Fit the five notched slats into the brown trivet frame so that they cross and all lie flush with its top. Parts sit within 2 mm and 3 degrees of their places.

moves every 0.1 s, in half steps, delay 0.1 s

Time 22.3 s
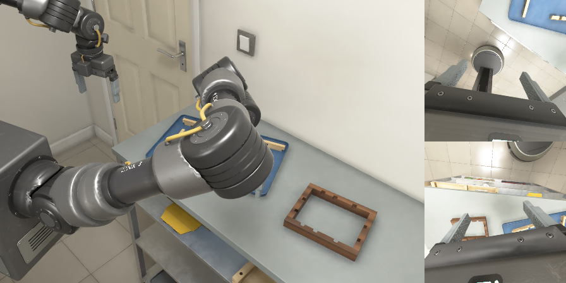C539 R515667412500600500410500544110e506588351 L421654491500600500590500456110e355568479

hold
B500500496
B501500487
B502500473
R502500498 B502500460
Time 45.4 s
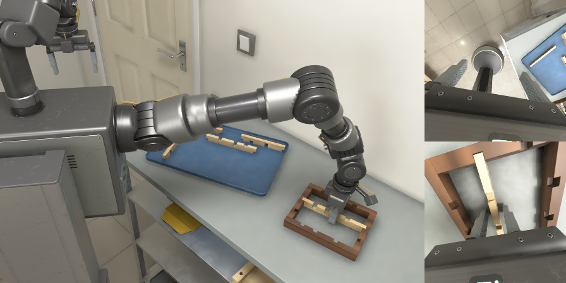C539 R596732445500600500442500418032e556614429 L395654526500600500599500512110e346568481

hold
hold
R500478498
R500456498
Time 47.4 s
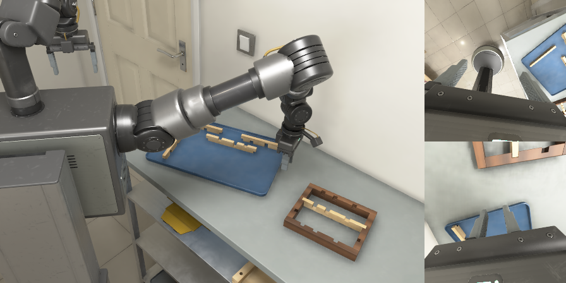C539 R562714486500600500450500413032e552601441 L395654526500600500599500512110e346568481

R440500572500494500500
R440500574
R438500573500496502500
R438502571500496502500e505546558
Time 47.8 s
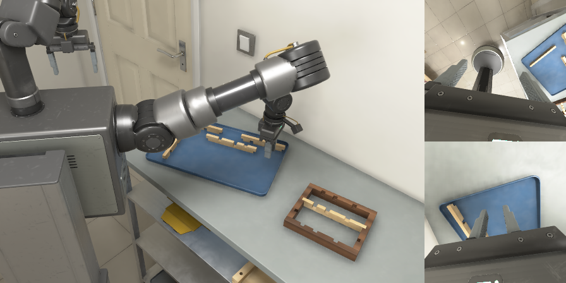C539 R550714500501600500453500412032e554608451 L395654526500600500599500512110e346568481

R438502571500494500500e498538566
R438504571e486518577
R438504573502496500500e470492586
R438508575502496500500
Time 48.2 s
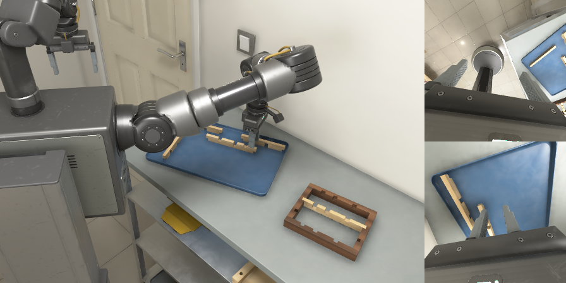C539 R537715514500600499456499410032e553615464 L395654526500600500599500512110e346568481

R438516571
R437526567500496502500
R450530552
R467526536
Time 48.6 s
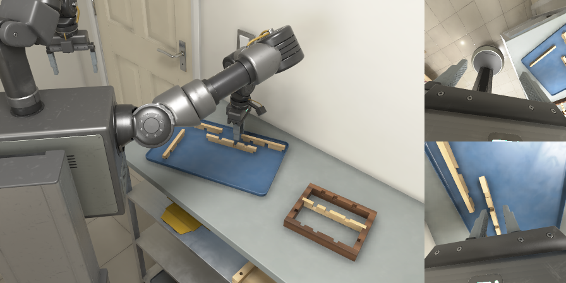C539 R525718528501600499458500409032e544612483 L395654526500600500599500512110e346568481

R481516518
hold
hold
hold
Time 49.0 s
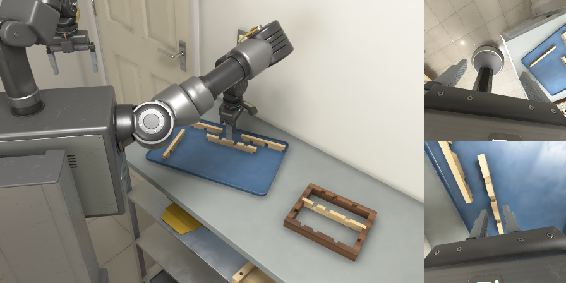C539 R521722533500600499458499409032e540613490 L395654526500600500599500512110e346568481

hold
R500500502
R500502502
R500514502
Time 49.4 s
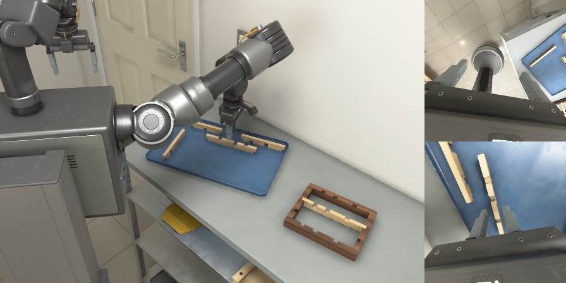C539 R521722533500600500458500409032e540612489 L395654526500600500599500512110e346568481

R498528502
R498540502
R498544502
R500538502
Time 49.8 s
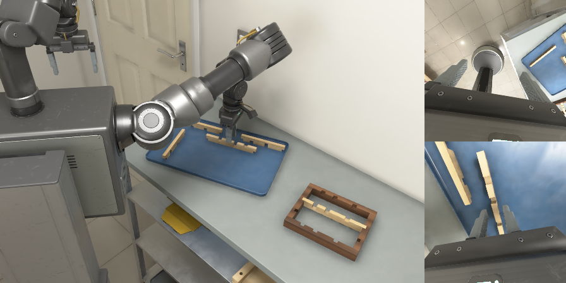C539 R520727533500600500458500409032e539615492 L395654526500600500599500512110e346568481

R500526502
R500514500
hold
hold
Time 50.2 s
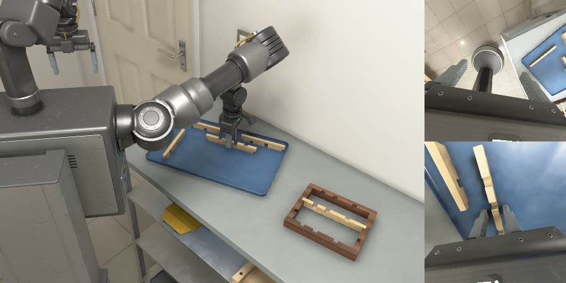C539 R521733534500600499458500409032e538618494 L395654526500600500599500512110e346568481

R500498498502500500468
hold
hold
R500500500
